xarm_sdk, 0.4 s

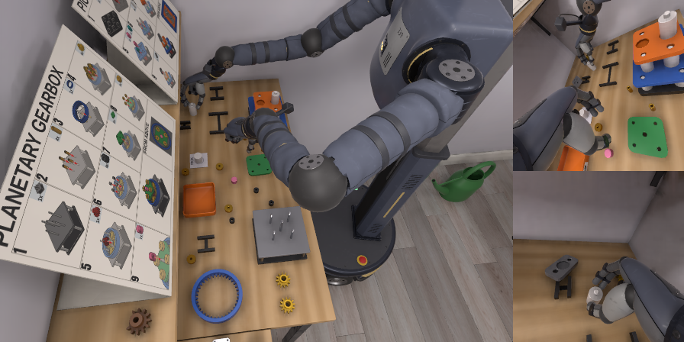R 699 -118 847, 10 39 -91, 97 -26 0, 31, tips 15 24 124, 24 70 125, 6 69 125, -10 40 66, -22 40 59. L 479 108 924, 0 0 -100, -71 71 0, 40, tips 15 -19 124, 23 -74 125, 7 -73 125, -10 -40 66, -21 -39 60. Base. Camera 399 740 1710, 3 -56 -83, -99 -10 3
right.set_servo_cartesian([699.3, -118.0, 847.4, -179.8, -24.0, 74.9])
right.set_gripper_position(270)
right.move_thumb(15.0, 24.2, 124.4)
right.move_index(23.7, 70.4, 124.9)
right.move_middle(6.1, 69.0, 125.2)
right.move_ring(-9.7, 39.9, 66.2)
right.move_little(-21.7, 39.6, 59.2)
left.set_servo_cartesian([479.0, 108.1, 924.4, 179.8, 0.0, -135.0])
left.set_gripper_position(350)
left.move_thumb(14.5, -19.2, 124.3)
left.move_index(23.4, -74.1, 125.3)
left.move_middle(6.7, -73.4, 125.2)
left.move_ring(-10.1, -40.1, 66.2)
left.move_little(-21.1, -39.0, 59.8)
base.move(0.0, 0.0, 0.0)

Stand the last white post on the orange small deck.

right.set_servo_cartesian([698.8, -117.4, 841.7, -179.9, -24.0, 74.9])
right.set_gripper_position(179)
right.move_thumb(15.1, 27.7, 124.4)
right.move_index(23.7, 65.2, 125.4)
right.move_middle(6.6, 63.5, 125.3)
right.move_ring(-9.8, 40.0, 65.9)
right.move_little(-21.5, 39.6, 59.3)
left.set_servo_cartesian([478.6, 108.0, 924.7, 179.8, 0.0, -135.0])
left.set_gripper_position(351)
left.move_thumb(14.6, -19.2, 124.3)
left.move_ring(-10.1, -40.1, 65.9)
left.move_little(-20.8, -39.1, 59.9)
base.move(0.1, 0.0, 0.0)
